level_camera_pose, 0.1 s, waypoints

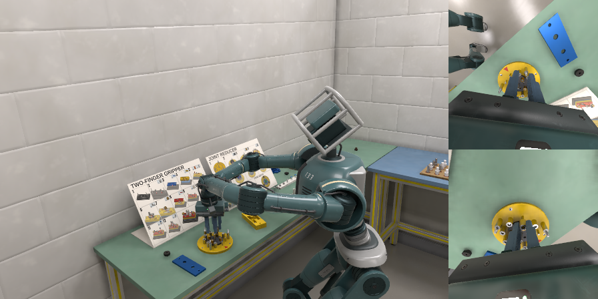R -81 803 1364, 2 99 -13, 100 0 8, 13. L -96 741 1236, 0 100 0, -100 0 9, 19. Base. Camera 861, -2 31 95, 100 6 0
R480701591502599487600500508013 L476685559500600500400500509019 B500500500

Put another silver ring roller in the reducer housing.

R480706591501599487600500509000
